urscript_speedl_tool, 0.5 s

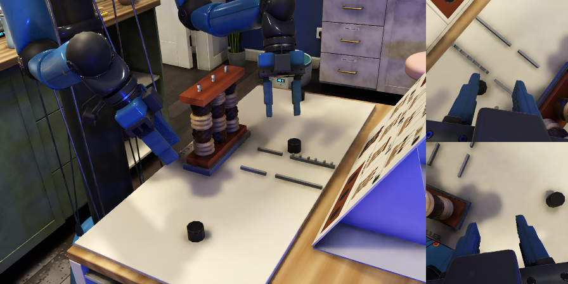R -112 436 739, 51 86 2, 3 0 -100, 52. L 119 444 879, -1 87 -49, -100 0 2, 48. Base. Camera 559, -4 50 86, 100 7 0

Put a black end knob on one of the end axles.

speedl(in_tool([0.000, 0.000, 0.000, 0.00, 0.00, 0.00]), a=5) # right
rq_move(114) # right
speedl(in_tool([-0.063, -0.050, 0.063, 0.11, -0.04, -0.21]), a=5) # left
rq_move(126) # left
set_base([0.000, 0.000, 0.000])
